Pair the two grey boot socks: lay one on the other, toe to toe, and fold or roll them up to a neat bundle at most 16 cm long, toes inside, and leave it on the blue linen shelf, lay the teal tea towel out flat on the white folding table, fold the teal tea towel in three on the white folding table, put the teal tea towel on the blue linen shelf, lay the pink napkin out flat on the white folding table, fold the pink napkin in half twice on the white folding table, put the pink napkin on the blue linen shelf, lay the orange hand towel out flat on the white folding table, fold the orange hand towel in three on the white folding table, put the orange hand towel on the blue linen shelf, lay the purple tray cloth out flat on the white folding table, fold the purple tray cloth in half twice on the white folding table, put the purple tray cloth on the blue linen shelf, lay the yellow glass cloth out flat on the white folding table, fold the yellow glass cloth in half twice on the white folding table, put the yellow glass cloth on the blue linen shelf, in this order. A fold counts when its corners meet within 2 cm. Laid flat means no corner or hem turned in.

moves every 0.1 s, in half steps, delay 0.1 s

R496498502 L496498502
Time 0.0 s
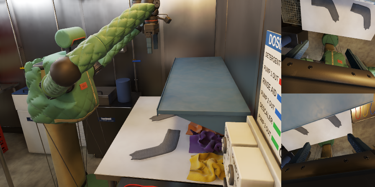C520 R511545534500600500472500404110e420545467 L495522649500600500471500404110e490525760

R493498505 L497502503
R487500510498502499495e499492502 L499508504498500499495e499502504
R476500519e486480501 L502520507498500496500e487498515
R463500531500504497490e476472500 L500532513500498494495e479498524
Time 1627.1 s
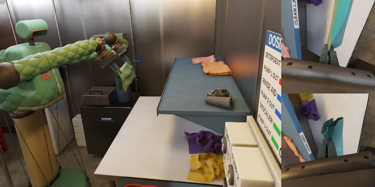C520 R463581577555583493418556510004e348550488 L474581634553583484421556524004e451572764

R499456502e512464505 L499456502e502464494
R496452502e510462503 L497454503e502462494
R496454502e512462505 L496454502e501462496
R497450503e512460505 L496450502e502462494
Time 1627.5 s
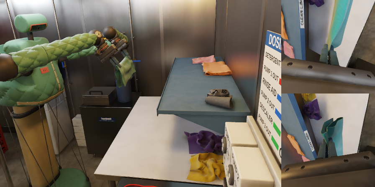C520 R463572577555583493418556510004e348540488 L475572634553583484421556524004e451562764

R497452503e512460505 L497452503e502464494
R497452503e512460505 L497452503e502462494
R497450503e512460505 L499450502e502460494
R499450502e512460505 L499450502e502460494
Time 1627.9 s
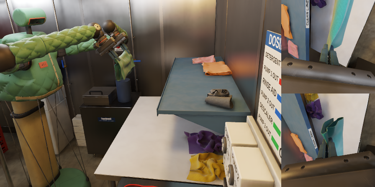C520 R463562577555583493418556510004e348530488 L474562634553583484421556524004e451553764

R499450502e512460505 L496452502e502460494
R496454502e512462505 L496454502e501462496
R496460502e512464505 L497460503e501466496
R497470503e512470505 L497470503e501474496
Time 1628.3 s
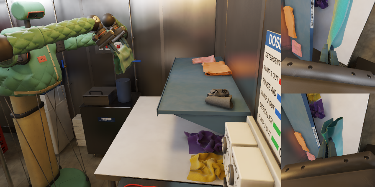C520 R463553577555583493418556510004e348521488 L475552634553583483421556524004e451542764

R497480503 L497482503
hold
R499496502 L499496502
hold
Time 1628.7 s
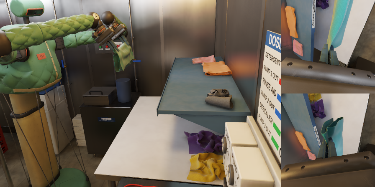C520 R463550577555583493418556510004e347516488 L475550634553583483421556524004e451538764

hold
hold
hold
hold
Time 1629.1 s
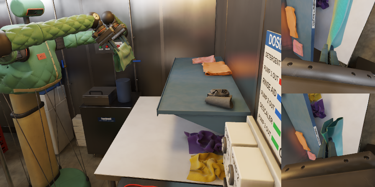C520 R463550577555583493418556510004e347516488 L475550634553583484421556524004e451538764

hold
hold
hold
hold
hold
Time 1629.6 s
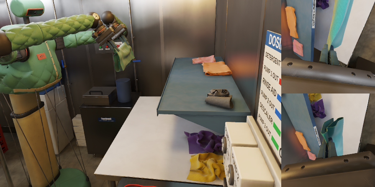C520 R463550577555583493418556510004e347516488 L475549634553583484421556524004e451538764

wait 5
B501500500
B503499500
B505497500
B508496500
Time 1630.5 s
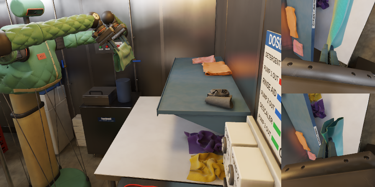C520 R463550577556583493418556510004e348516488 L475549634553583483421556524004e452538764

B511495500
B513494500
B515493500
B518493500
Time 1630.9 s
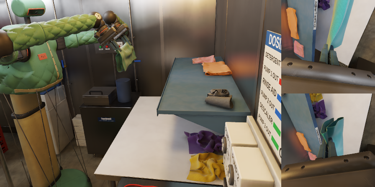C520 R467550573555583493418556510004e352516485 L479549631553583483421556524004e455538760

B520492500
B521490500
B524489500
B525489500
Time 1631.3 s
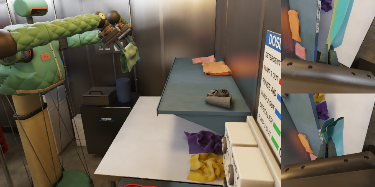C520 R474550568555583493418556510004e358516479 L485549625553583483421556524004e462538754

B525489499
B528488499
B529487500
B529487500
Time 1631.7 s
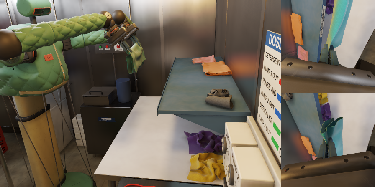C520 R483550559556583493418556510004e367516470 L495549616553583483421556524004e472538746

B529487500
B529487500
B529487500
B529487500
